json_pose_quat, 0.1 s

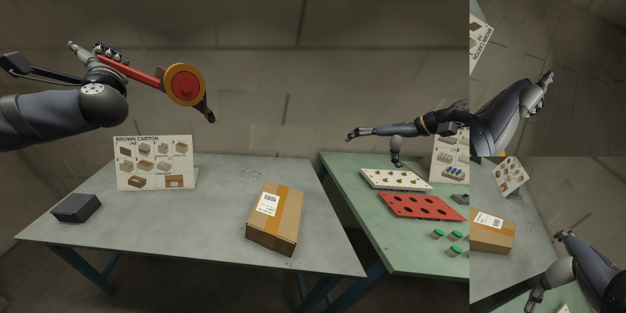R 584 -508 1130, 11 7 -99, 79 60 13, 96, tips 23 -30 111, 22 130 107, 4 131 108, -13 133 104, -32 125 83. L 615 263 1465, 64 -14 75, -62 -68 40, 0, tips 65 -95 80, 22 -42 65, 5 -40 66, -11 -38 65, -28 -41 69. Base. Head -3 34. Camera 139 -5 1436, 83 -4 -56, -5 -100 0
{"right": {"position": [0.584, -0.508, 1.130], "rotation": [0.035, 0.445, 0.893, 0.056], "gripper": 0.096, "thumb": [0.023, -0.030, 0.111], "index": [0.022, 0.130, 0.107], "middle": [0.004, 0.131, 0.108], "ring": [-0.013, 0.133, 0.104], "little": [-0.032, 0.125, 0.083]}, "left": {"position": [0.615, 0.263, 1.465], "rotation": [0.393, 0.344, 0.075, 0.849], "gripper": 0.000, "thumb": [0.065, -0.095, 0.080], "index": [0.022, -0.042, 0.065], "middle": [0.005, -0.040, 0.066], "ring": [-0.011, -0.038, 0.065], "little": [-0.028, -0.041, 0.069]}, "base": [0.000, 0.000, 0.000], "head": [-0.054, 0.592]}

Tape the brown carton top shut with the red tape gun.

{"right": {"position": [0.584, -0.509, 1.130], "thumb": [0.016, -0.037, 0.106], "index": [0.022, 0.131, 0.106], "ring": [-0.012, 0.131, 0.105], "little": [-0.032, 0.125, 0.084]}, "left": {"position": [0.614, 0.263, 1.467], "rotation": [0.397, 0.339, 0.082, 0.849], "thumb": [0.064, -0.096, 0.079], "index": [0.023, -0.043, 0.062], "middle": [0.005, -0.040, 0.062], "ring": [-0.011, -0.039, 0.062], "little": [-0.028, -0.041, 0.068]}}
